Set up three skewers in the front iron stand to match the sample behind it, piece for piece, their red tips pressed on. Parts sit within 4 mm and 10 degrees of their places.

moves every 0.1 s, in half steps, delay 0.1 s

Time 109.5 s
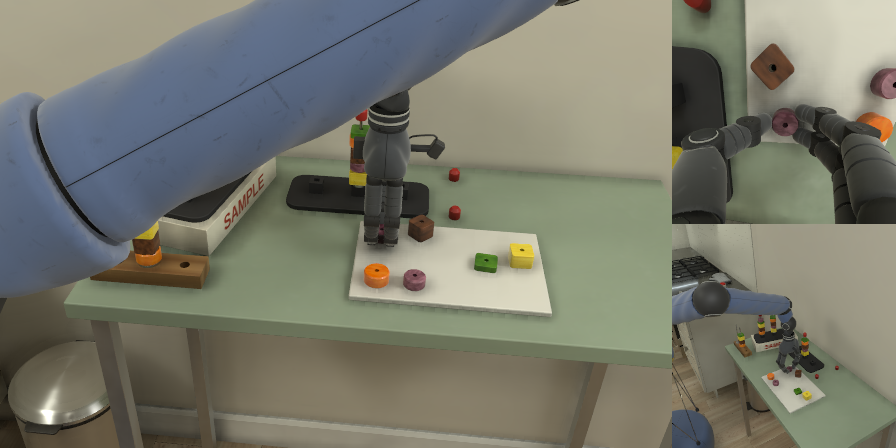C534 R521661487500600498490498401025t500474677i515522679m485521679e541527392

Rt500508497i500494497m500495498
R498498496t500511496i500492497m500493497
R497472495
R493440495m500493498
R477406493
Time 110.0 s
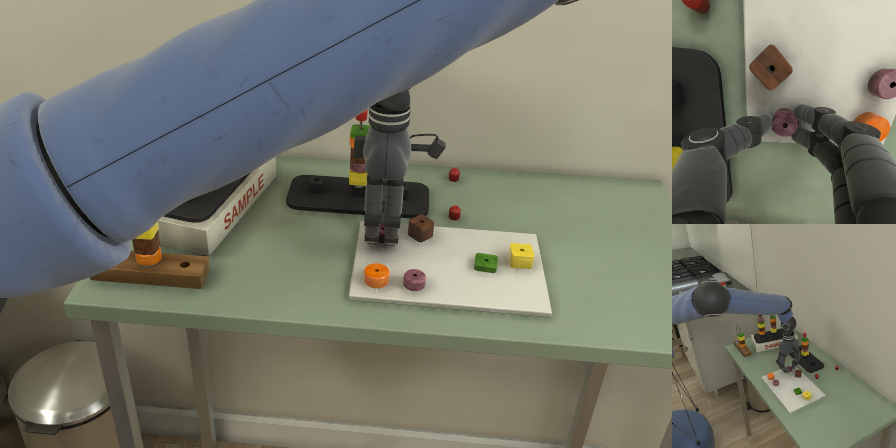C534 R521657486500600498490498401023t500476676i515521678m485520678e541524390

R457388489e487460477
R432392484e485458483
R412408478498500501500
R395426475
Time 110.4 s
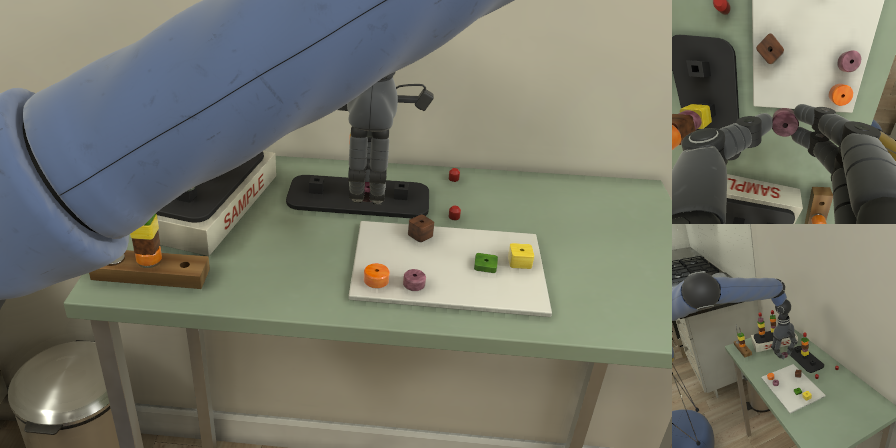C534 R510635484500600498490498401023t500476676i515521678m485520678e537514384

R387442472
R380456471
R374466469
R372476468
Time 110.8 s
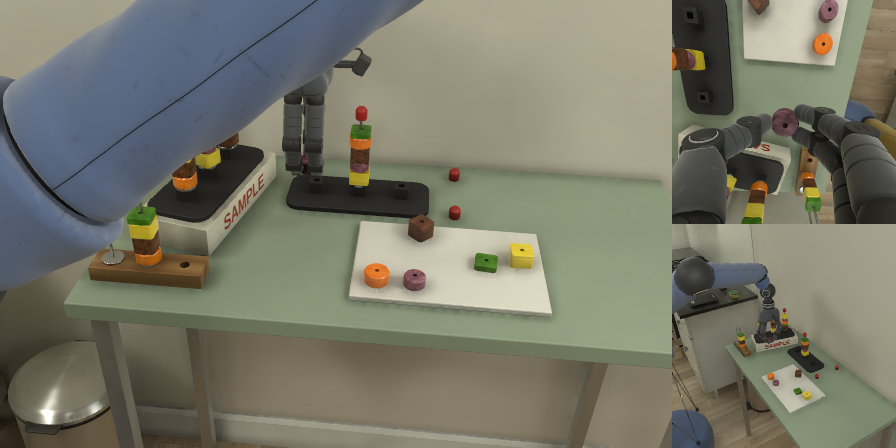C534 R485624478501600498490498401023t500476676i515521678m485520678e531504386

R374482467e474480530
R372488468
R372492468
R372494468
